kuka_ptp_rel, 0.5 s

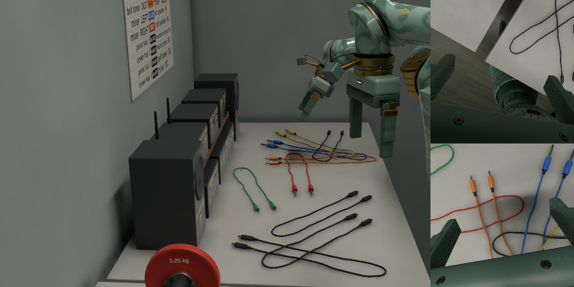R joints 78 131 -75 129 104 -57 37, 313 -566 153, 47 -16 -87, -32 -95 0, 110. L joints 147 43 -111 102 161 -115 93, 470 213 302, 0 0 -100, 0 -100 0, 110. Torso joints 232. Base. Camera 934 1148 622, -19 -94 -30, -98 21 -4

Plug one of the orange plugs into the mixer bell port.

R: PTP_REL {A1 -1.17, A2 -12.22, A3 -8.39, A4 -4.48, A5 -16.90, A6 6.41, A7 10.03}
R: GRIP(42.8)
L: PTP_REL {A1 0.23, A2 0.01, A3 0.00, A4 -0.01, A5 0.20, A6 -0.14, A7 0.08}
SET_torso({t1 -1.0})
